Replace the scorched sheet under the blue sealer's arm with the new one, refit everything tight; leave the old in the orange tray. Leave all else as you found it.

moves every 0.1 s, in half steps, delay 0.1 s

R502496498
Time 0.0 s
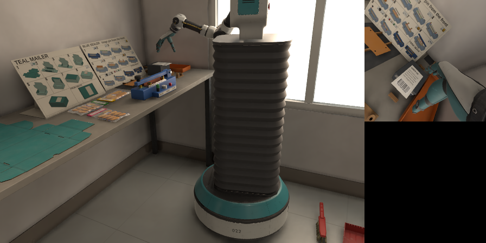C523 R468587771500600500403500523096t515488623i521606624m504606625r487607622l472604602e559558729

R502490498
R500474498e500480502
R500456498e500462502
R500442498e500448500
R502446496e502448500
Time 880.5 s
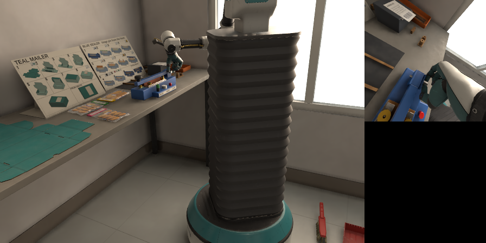C523 R478608686479597489551521583003t518533606i519558608m506545562r490543556l478541551e556556667

R496496502
hold
hold
Rt502507497i502492496
Rt501500500i500499500
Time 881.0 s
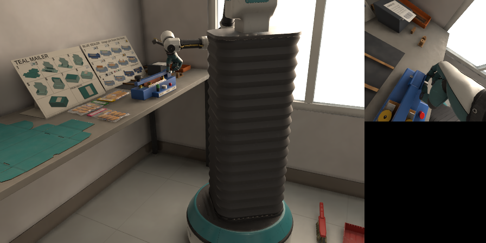C523 R478607687479597489551521583003t517533606i519558608m506545562r490543556l478541551e555556667

Rt500498500i499502500
Rt500496501i499504500
Rt499490499i499511499m500499503r500499502l500499501
Rt499488500i499512499m500499506r500497503l501497503
Rt499489499i499508499r500498506l501498505
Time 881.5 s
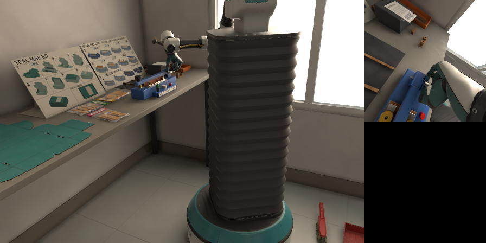C523 R477607687479597489551521583017t516524607i517568608m506544565r490542557l478540552e555556667

Rt500495500m500500506r500499504
R502490496t501502500m500500505r500500503
R508478497t501505500i500499500m500499505r500500502l500501503
R512468499r500500502
R514464497r500500502l500500503
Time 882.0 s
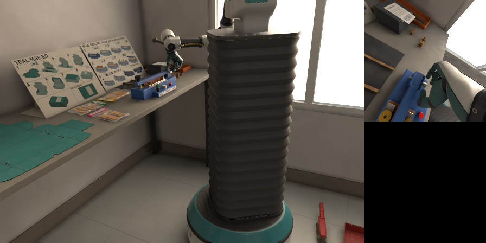C523 R479604687479597489551521583019t517523606i517570607m506543573r490541563l478540557e557554669

R514466497m500500501r500500502
R510474497r500500502
R506482499r500500502
hold
hold
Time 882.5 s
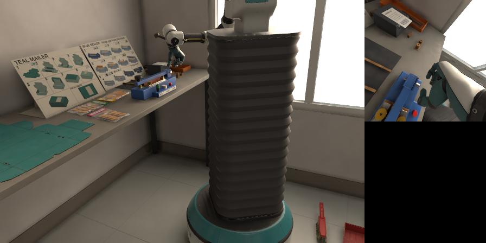C523 R481599687479597489551521583018t517524606i517570607m506543574r490540566l478539559e559551674

hold
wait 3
R505480494t498489504i498512505
R511458491t499485512i498520516
R519438488t499476517i499530516
R523428486t502473512i500522510
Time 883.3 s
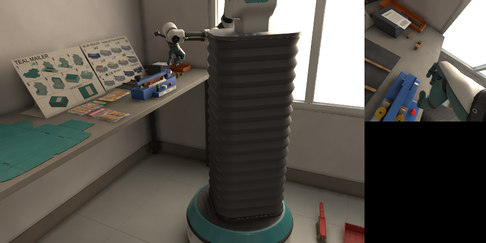C523 R482595686479597489551521583031t516515611i515581615m506543574r490540566l478539559e559549677

R521430486t501480505
R517440486t499490500i500505499
R511456487t498496499
R507470489
R503484492
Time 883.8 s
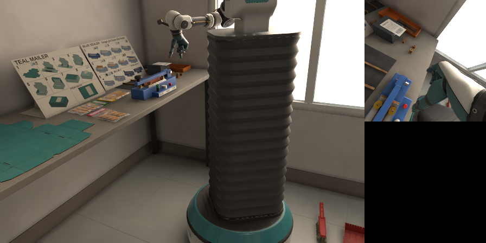C523 R487580684478597489551521584070t516489623i515605624m506543574r490540566l478539559e558523699

hold
hold
hold
R496498496
hold
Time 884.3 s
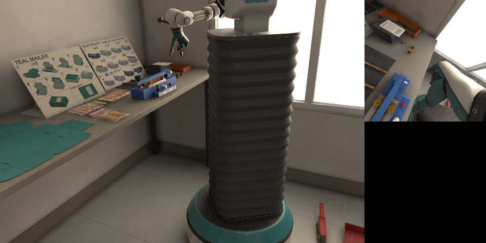C523 R488579683479597489551521583071t515488623i515605624m506543574r490540566l478539559e557519701

hold
hold
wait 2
R498500496
R499500494
hold
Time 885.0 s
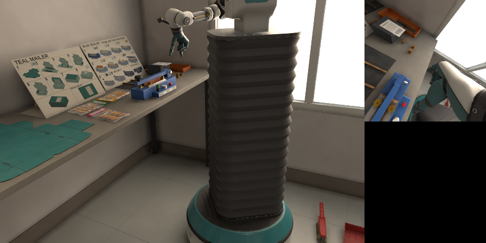C523 R488579683479597489551521583071t515488623i515605624m506543574r490540566l478539559e557521700

hold
hold
hold
hold
hold
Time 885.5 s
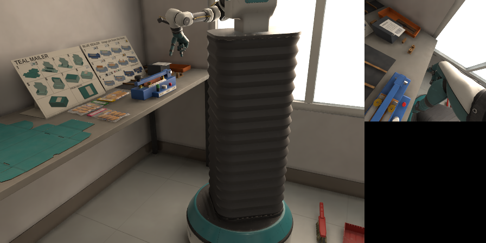C523 R488579683479597489551521583071t515488623i515605624m506543574r490540566l478539559e557522699

hold
hold
hold
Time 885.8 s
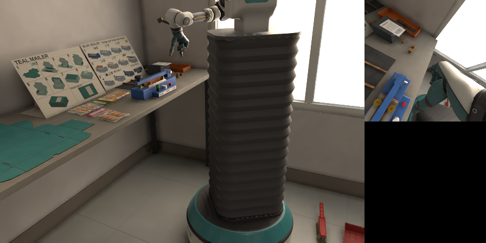C523 R488579683479597489551521583071t515488623i515605624m506543574r490540566l478539559e557522699

hold
hold
hold
hold
hold
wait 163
done
